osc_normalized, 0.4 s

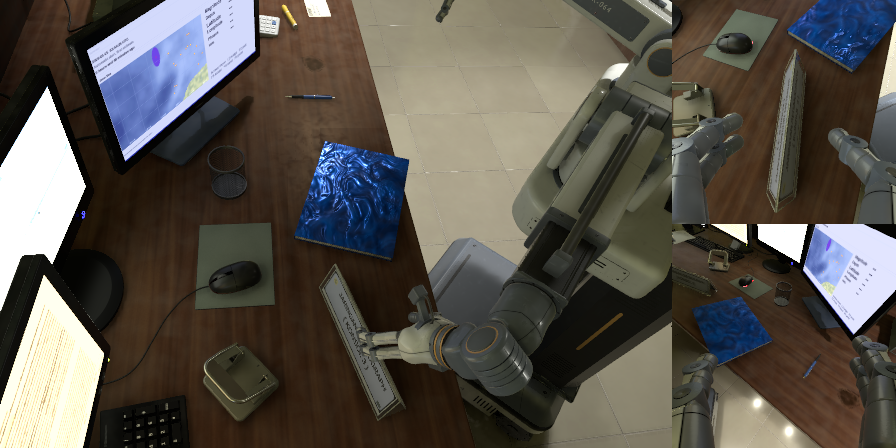R 585 -32 334, 23 81 -54, 97 -13 21, 126, tips 0 -75 146, 12 74 147, -12 74 147. L 192 629 175, 58 -19 -79, -42 -90 -10, 83, tips 0 53 146, 12 -48 147, -12 -48 147. Camera 110 1001 919, 30 -52 -80, -79 -60 10

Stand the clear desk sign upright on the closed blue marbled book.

[0.001, 0.002, -0.001, 0.000, 0.000, 0.000, -1.00, 0.000, 0.000, 0.000, 0.000, 0.000, 0.000, 0.000, 0.000, 0.000, 0.051, -0.032, -0.158, 0.037, 0.032, -0.106, -0.08, 0.000, -0.023, 0.002, 0.000, 0.033, 0.000, 0.000, 0.033, 0.000]
